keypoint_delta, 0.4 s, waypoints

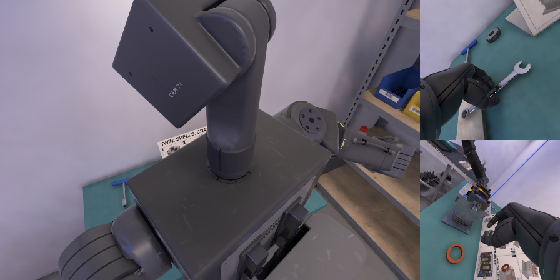R 176 735 568, -25 97 -6, -94 -25 -23, 11, tips 12 23 105, 13 56 105, 6 37 62, -8 34 55, -18 33 50. L -295 962 425, 1 100 0, 55 0 -83, 24, tips 13 -21 104, 18 -57 105, 3 -57 105, -10 -58 102, -23 -60 92. Base. Camera 976, -3 72 70, 100 4 0

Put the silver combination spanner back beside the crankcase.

R500500500500500500500500500t500500500i500500500m500500500r500500500l500500500 L501500500493500507502500492t500496500i500505500m500505500r500506500l500505500 B500500500
